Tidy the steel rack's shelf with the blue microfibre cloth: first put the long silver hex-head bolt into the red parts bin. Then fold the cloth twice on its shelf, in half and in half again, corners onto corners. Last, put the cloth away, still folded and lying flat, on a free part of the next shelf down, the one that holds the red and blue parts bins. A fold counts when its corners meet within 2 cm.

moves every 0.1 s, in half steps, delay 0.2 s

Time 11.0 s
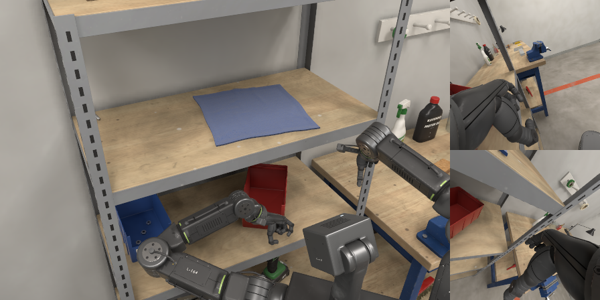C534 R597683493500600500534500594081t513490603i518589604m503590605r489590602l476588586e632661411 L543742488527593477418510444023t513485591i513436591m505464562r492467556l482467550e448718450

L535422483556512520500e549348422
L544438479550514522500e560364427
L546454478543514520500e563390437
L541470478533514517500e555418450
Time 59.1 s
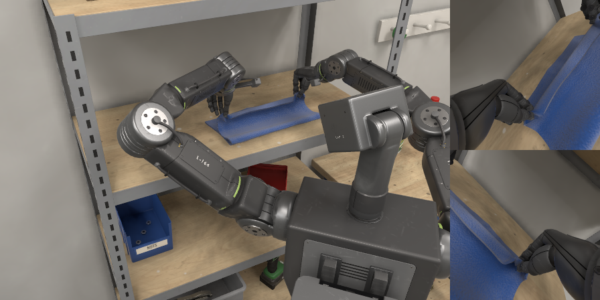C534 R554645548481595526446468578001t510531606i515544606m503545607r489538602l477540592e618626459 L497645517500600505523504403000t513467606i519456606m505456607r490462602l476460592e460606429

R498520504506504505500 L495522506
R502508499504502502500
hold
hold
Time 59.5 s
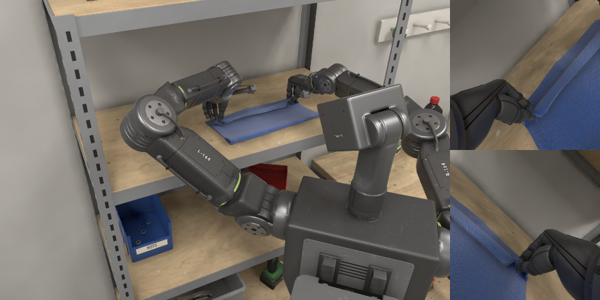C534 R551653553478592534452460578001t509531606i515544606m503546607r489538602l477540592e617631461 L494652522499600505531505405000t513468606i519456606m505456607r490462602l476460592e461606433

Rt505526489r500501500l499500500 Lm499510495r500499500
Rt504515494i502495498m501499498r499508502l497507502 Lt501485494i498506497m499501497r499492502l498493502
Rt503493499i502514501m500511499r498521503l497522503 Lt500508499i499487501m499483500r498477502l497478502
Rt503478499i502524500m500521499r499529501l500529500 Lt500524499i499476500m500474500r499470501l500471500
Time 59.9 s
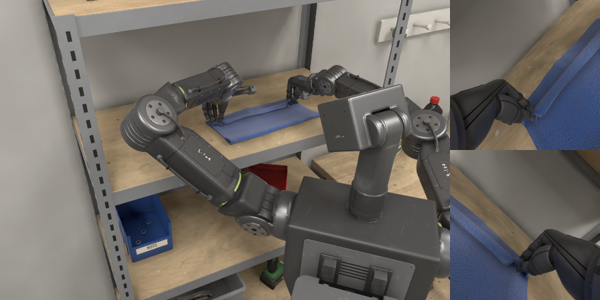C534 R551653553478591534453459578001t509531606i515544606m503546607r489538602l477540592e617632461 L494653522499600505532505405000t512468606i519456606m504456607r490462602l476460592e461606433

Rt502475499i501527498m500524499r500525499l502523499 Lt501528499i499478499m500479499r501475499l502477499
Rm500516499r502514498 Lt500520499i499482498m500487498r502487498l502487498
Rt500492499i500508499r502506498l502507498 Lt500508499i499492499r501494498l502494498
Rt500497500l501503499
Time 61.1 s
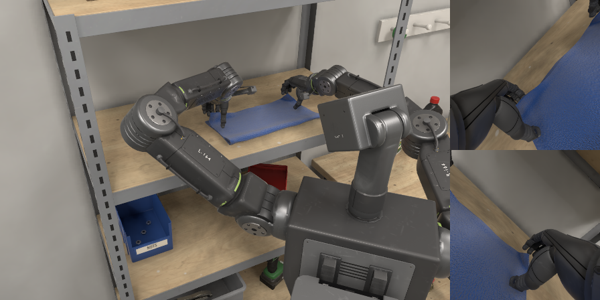C534 R551653553478591534453459578053t513507604i518573605m503572605r490572602l477574592e617632461 L494653522499600505532505405053t512494604i517428605m503428605r489427602l477426592e461606433

hold
R502492493t500498501 L502490496
R502478493 L502476496503504500500
R503458490501500502500 L502456496503510500500
R505438486502500503500i500499500r500498500l500501499 L504436495501516502500
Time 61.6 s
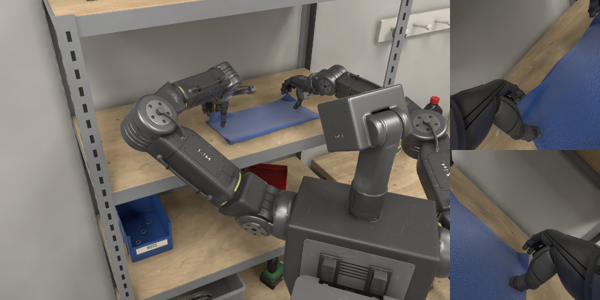C534 R551652553478591534453459578054t512505605i518573605m503572605r490572602l477573592e617631460 L494651522499600505531505405053t512494604i517428605m503428605r489427602l477426592e461606433

R506430485502502503500t500508500i500495500m500498500r500494500l500495499 L502430493501516502500
R506436488t501516499i500491500m500496500 L502438493500514500500
R504456489t500500499i500501500m500501500r500502500l500503499 L502456496500510500500
Rm500502500 L500476497500506500500
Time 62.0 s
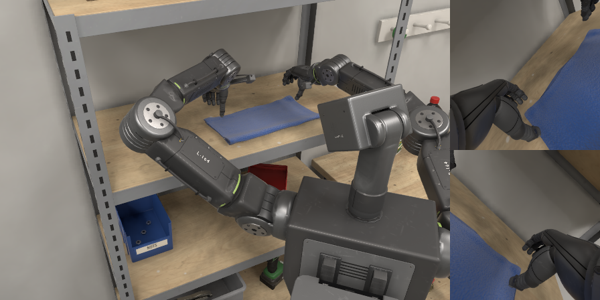C534 R552641552477591535454458578044t513512605i517568605m503570605r490568602l477568592e616627459 L494641522499600506523506403053t512494604i517428605m503428605r489427602l477426592e460606432

L502490499
R502498496l500501500
hold
hold
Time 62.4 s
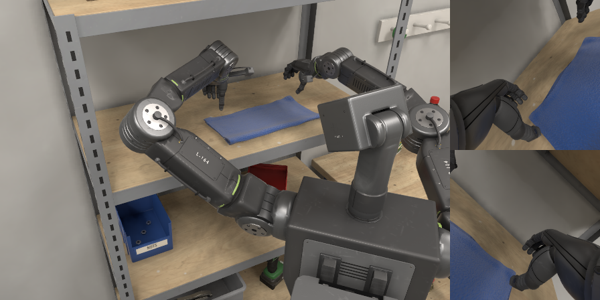C534 R552638551477591535454458578052t512507604i518572605m503572605r490572602l477574592e616626459 L494638522499600506520506402053t512494604i517428605m503428605r489427602l477426592e460606432

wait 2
L501498494
hold
R502498493
R502498493
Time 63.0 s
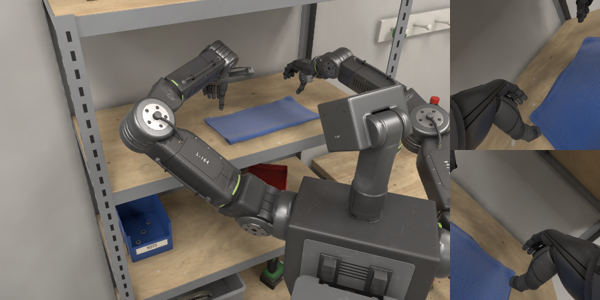C534 R552638551477591535454458578053t512506604i518572605m503572605r490572602l477574592e616626459 L494638522499600506520506402053t512494604i517428605m503428605r489427602l477426592e460606432

hold
hold
R516496478500494500500
R531492459498488497500
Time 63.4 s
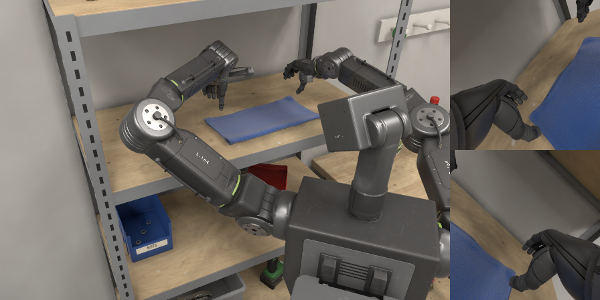C534 R552638551477591535454458578053t512506604i518572605m503572605r490572602l477574592e616626459 L494638522499600506520506402053t512494604i517428605m503428605r489427602l477426592e460606432

R553486432496478495500e593482484
R571480411494470492500e611484474
R582476397493466490500
R583476391492464489500
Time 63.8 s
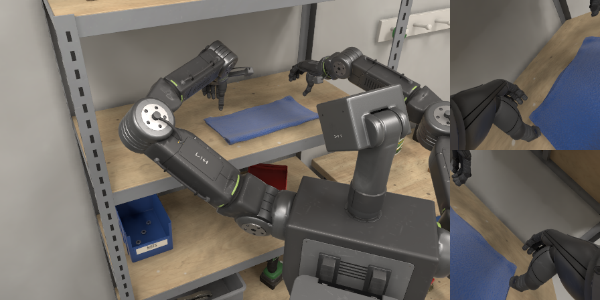C534 R559637542476592532445460573053t512506604i518572605m503572605r490572602l477574592e631623456 L494638522499600506520506402053t512494604i517428605m503428605r489427602l477426592e460606432

R583478391492462489500
R582478393490462490500
R582478393490462490500e583510460
R582478393490462490500
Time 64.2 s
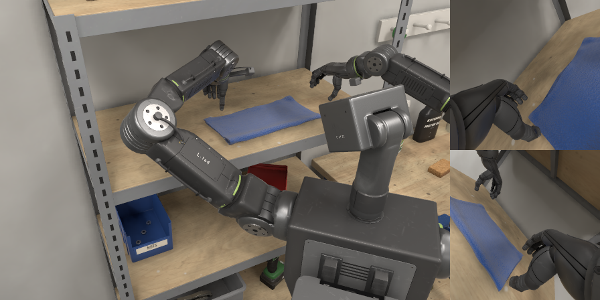C534 R573633524476594523428467561053t512506604i517572605m503572605r490572602l477574592e650624450 L494638522499600506520506402053t512494604i517428605m503428605r489427602l477426592e460607432

R583478391490462490500
R581478395490464490500
R571480411493468490500
R552484430494476492500
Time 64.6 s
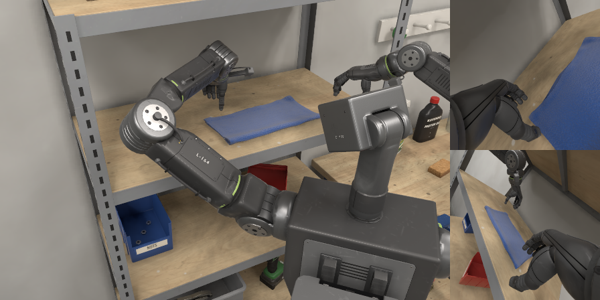C534 R587630506478597514415474546053t512506604i517572605m503572605r490572602l477574592e663626442 L494638522499600506520506402053t512494604i517428605m503428605r489427602l477426592e460607432

R530490457495484494500
hold
R504498492
hold
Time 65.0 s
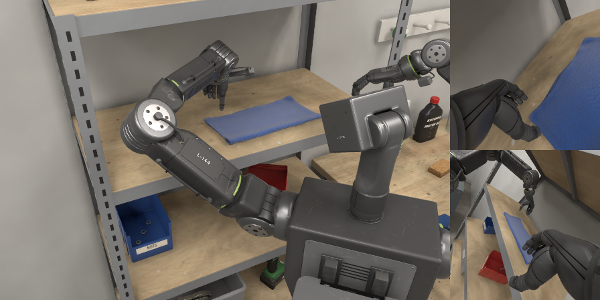C534 R594628497480598509410478537053t512506604i517572605m503572605r490572602l477574592e667628439 L494638522499600506520506402053t512494604i517428605m503428605r489427602l477426592e460607432

hold
hold
L503496498503500500500
L504488509510500500500
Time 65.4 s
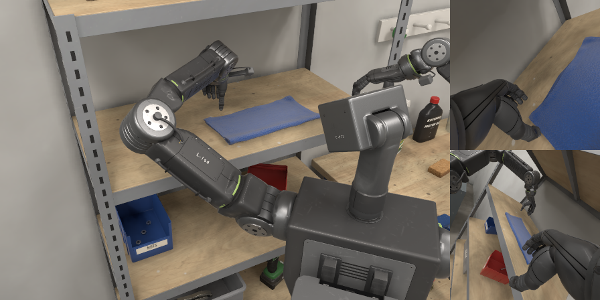C534 R594628497480598508409479537053t512506604i517572605m503572605r490572602l477574592e667627439 L494638522499600506520506402053t512494604i517428605m503428605r489427602l477426592e460607432

L504476532522498499500
L509456558536496498500
L516432581553498497500
L531408597569504495500
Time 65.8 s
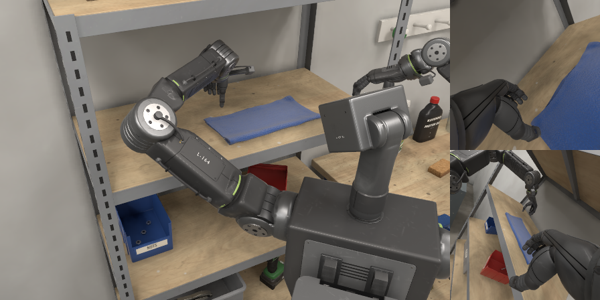C534 R594628497480598508409479537053t512506604i517572605m503572605r490572602l477574592e667627439 L494634528499599516521516404053t512494604i517428605m503428605r489427602l477426592e460606433

L550386605580516492500
L576370600586530490500e518492544
L603364585587546489500e522492549
L632372561580562489500e524494552
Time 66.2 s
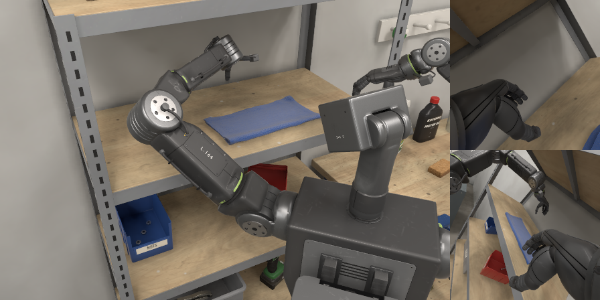C534 R594628497480598508409479537053t512506604i517572605m503572605r490572602l477574592e667627439 L502616547505583556516554418053t512494604i517428605m503428605r489427602l477426592e464604439

L654396531566578498500e525502559
Re500496497 L665436502548590506500e523508563
L663484479526596518500e521516567
L646536464503594528500e518520569
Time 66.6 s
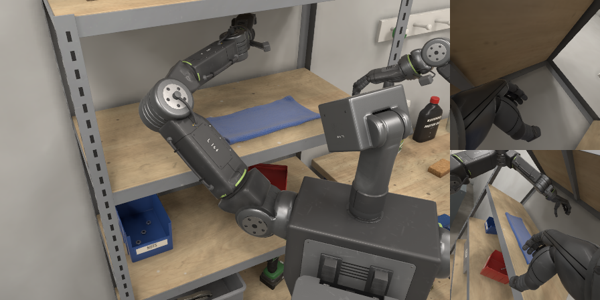C534 R594628497481598508409479537053t512506604i517572605m503572605r490572602l477574592e667627439 L527596556535555576489583445053t512494604i517428605m503428605r489427602l477426592e469602448

L617580459483582541500e519524568
L581610461469568549500e520524565
L543628467460550556500e522524559
L512630476455534560500e522522551
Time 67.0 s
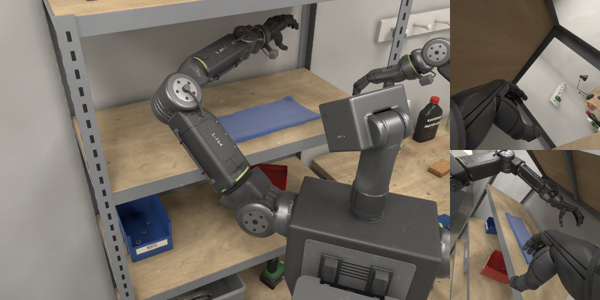C534 R594628497480598508409479537053t512506604i517572605m503572605r490572602l477574592e667627439 L550607550555567549447574458053t512494604i517428605m503428605r489427602l477426592e473604458

L487620482456518558500e521520547
L472602489460506553500e517518539
L465580494468498544500e516514531
L469558499475494534500e514510525
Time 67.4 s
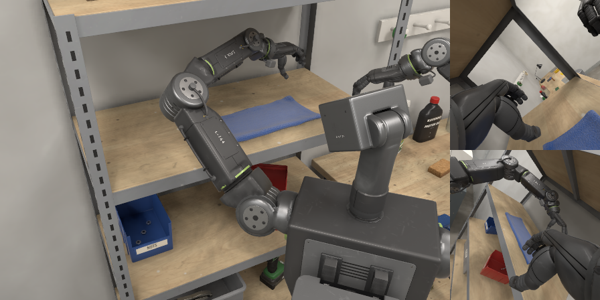C534 R594628497480598508409479537053t512506604i517572605m503572605r490572602l477574592e667627439 L549629547533592521421540453053t512494604i517428605m503428605r489427602l477426592e476608466

L480534497486494521500e512506516
L490514497
L498504494498500504500
hold
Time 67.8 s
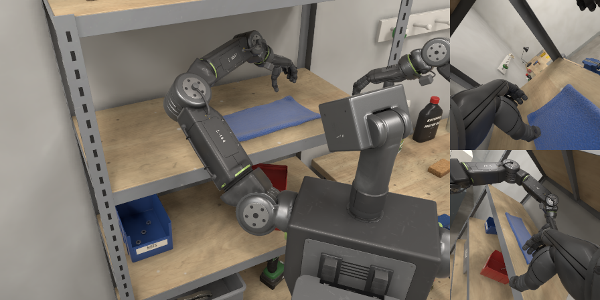C534 R594628497480598508409479537053t512506604i517572605m503572605r490572602l477574592e667627439 L544637546519598511418522447053t512494604i517428605m503428605r489427602l477426592e477610468

L502498496
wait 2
L511512502499502506500t500494500i500504500m500505500r500505500l500506500
L523526507496504511500
L541550517489508518500i500504500m500505500r500505500l500505500
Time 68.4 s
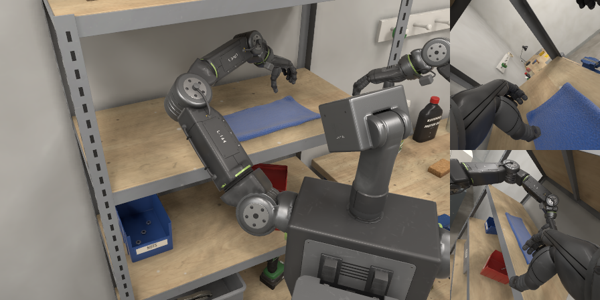C534 R594628497480598508409479537053t512506604i517572605m503572605r490572602l477574592e667627439 L544637546518598511418521447053t512493604i517428605m503428605r489427602l477426592e477609469

L552568526487510522500t500496500i500505500m500504500r500504500l500503500
L551576524487510522500i500502500m500501500
L539570518492508519500t501490499i500505499m500502499r500502500
L523554507495504514500t500499500i500501500m500501500
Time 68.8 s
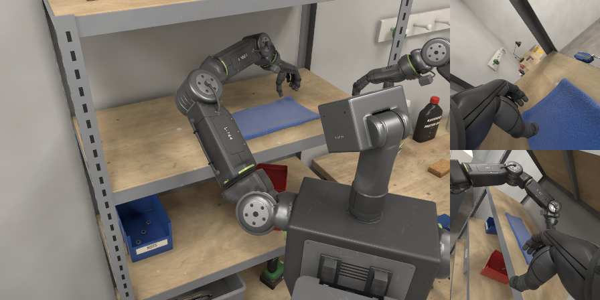C534 R594628497481598508409479537053t512506604i517572605m503572605r490572602l477574592e667627439 L550646550507600504414508450040t513487604i517434606m503434605r489434602l477433592e489609477

L510536500t500493499i500505499m500503499
L502518496500500503500t499504500i501500500m500501500
hold
Lt500505501
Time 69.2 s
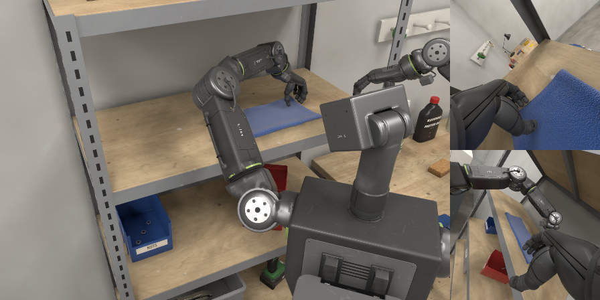C534 R594628497480598508409479537053t512506604i517572605m503572605r490572602l477574592e667627439 L554655552500600500412500453033t513482604i517437605m503436605r489435602l477434592e493610479

hold
Lt500503501
hold
L498498494t500502500
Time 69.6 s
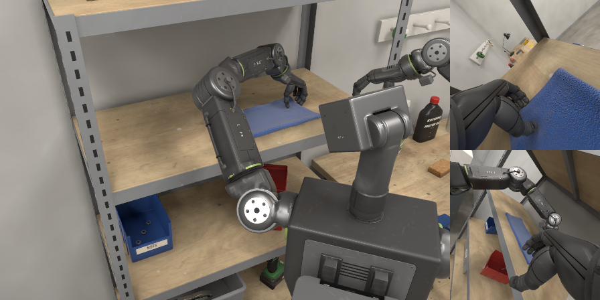C534 R594628497480598508409479537053t512506604i517572605m503572605r490572602l477574592e667627439 L554656552500600500412500453036t512485604i518436605m503436605r489435602l477434592e493610480

L495494494
L495492494
L495492494
L495498494t501500500
